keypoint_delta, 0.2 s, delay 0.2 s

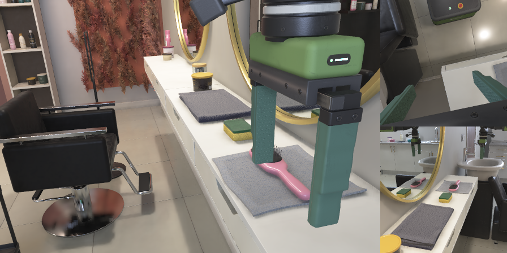R 94 169 282, 0 100 0, -22 0 98, 110. Camera 358, -2 36 93, 100 5 0

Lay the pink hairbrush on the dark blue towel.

R513500535520500518480500483
